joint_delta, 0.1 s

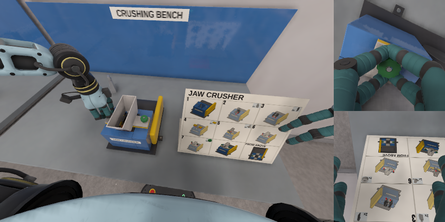R joints 90 99 -56 131 114 -115 -53, 284 -369 271, 0 0 -100, 0 100 0, 112, tips 19 -66 131, 19 66 131, -19 66 131, -19 -66 131. L joints -12 133 14 129 -56 64 62, 365 264 179, 0 0 -100, 93 36 0, 0, tips 20 2 130, 19 -4 130, -19 -7 130, -19 5 131. Torso joints 629. Camera 126 6 542, 60 5 -79, 9 -100 0

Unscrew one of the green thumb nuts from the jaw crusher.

Rt500500500i500500500r500500500 L501500499500500501499500t499503499i500500498m500502498r500498497
